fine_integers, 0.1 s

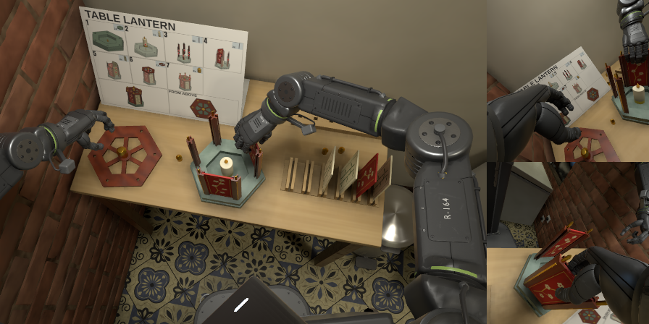R 516 -35 176, 6 0 -100, -40 92 -3, 24, tips 13 21 105, 18 58 105, 3 57 106, -10 58 103, -23 59 92. L 532 299 260, 3 -27 -96, -88 45 -15, 30, tips 12 -18 105, 20 -60 105, 6 -61 105, -8 -34 55, -18 -33 50. Base. Camera 151 25 1063, 34 -3 -94, -9 -100 0
51555,-3481,17612,-6238,30189,-206,2439,1283,2053,10490,1775,5762,10535,349,5741,10565,-1016,5764,10259,-2329,5930,9193,53169,29903,25969,15461,-25713,3826,2966,1228,-1816,10455,2020,-6033,10504,556,-6052,10525,-800,-3351,5527,-1822,-3296,4976,0,0,0

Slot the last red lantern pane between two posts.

51574,-3517,19526,-6238,30187,-206,2455,1285,2040,10492,1772,5808,10540,351,5760,10572,-1014,5771,10256,-2314,5916,9178,53163,29889,25977,15462,-25714,3815,2915,1244,-1865,10456,2019,-6036,10503,554,-6056,10522,-802,-3344,5525,-1812,-3297,4985,0,0,0
